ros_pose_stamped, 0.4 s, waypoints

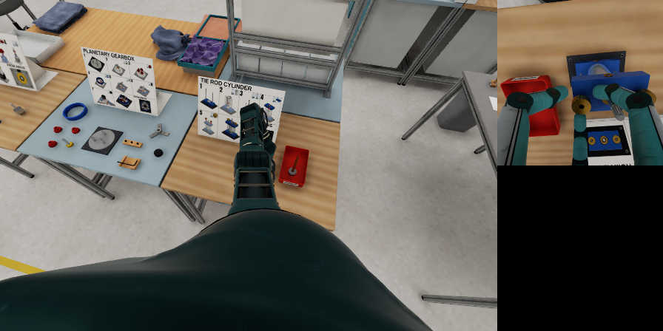R 545 56 957, -1 0 -100, 61 80 -1, 40, tips 0 -27 152, 25 14 152, -25 15 152. Base. Camera 95 14 1720, 48 11 -87, 21 -98 0
pose: {position: {x: 0.5449, y: 0.0559, z: 0.9566}, orientation: {x: -0.320, y: -0.947, z: 0.002, w: 0.003}}
gripper: {position: 0.0402}
thumb: {thumb_x: 0.0000, thumb_y: -0.0273, thumb_z: 0.1524}
index: {index_x: 0.0249, index_y: 0.0144, index_z: 0.1522}
middle: {middle_x: -0.0253, middle_y: 0.0146, middle_z: 0.1520}
base: {forward: 0.0000, left: 0.0000, turn_left: 0.000}

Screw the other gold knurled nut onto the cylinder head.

pose: {position: {x: 0.5462, y: 0.0564, z: 0.9596}, orientation: {x: -0.286, y: -0.958, z: 0.002, w: 0.002}}
gripper: {position: 0.0416}
thumb: {thumb_x: 0.0000, thumb_y: -0.0291, thumb_z: 0.1525}
index: {index_x: 0.0260, index_y: 0.0152, index_z: 0.1523}
middle: {middle_x: -0.0257, middle_y: 0.0145, middle_z: 0.1519}
base: {forward: -0.0001, left: 0.0000, turn_left: 0.000}
